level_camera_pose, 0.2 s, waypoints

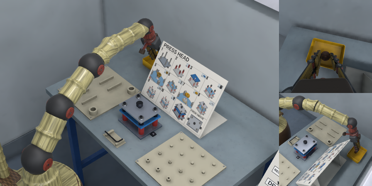R 81 1394 1926, 24 90 36, 83 0 -56, 34. Base. Camera 1470, -1 65 76, 100 1 0
R520849732524590536583500444034 B500500500

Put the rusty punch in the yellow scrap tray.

R520850732524590536583500444024
